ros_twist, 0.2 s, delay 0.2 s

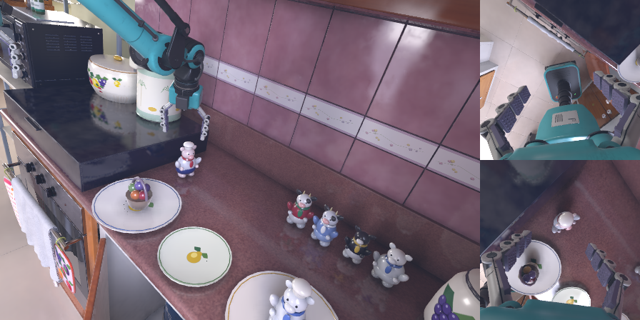R 546 -541 186, 25 -4 -97, -17 -99 0, 103. L 503 -56 291, 0 0 -100, 0 -100 0, 116. Camera -249 -570 560, 86 -17 -48, -9 -98 20

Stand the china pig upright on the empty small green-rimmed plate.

right_twist: {linear: {x: 0.006, y: -0.004, z: -0.016}, angular: {x: 0.02, y: -0.02, z: 0.00}}
right_gripper: {position: 0.103}
left_twist: {linear: {x: 0.000, y: 0.000, z: 0.000}, angular: {x: 0.00, y: 0.00, z: 0.00}}
left_gripper: {position: 0.116}
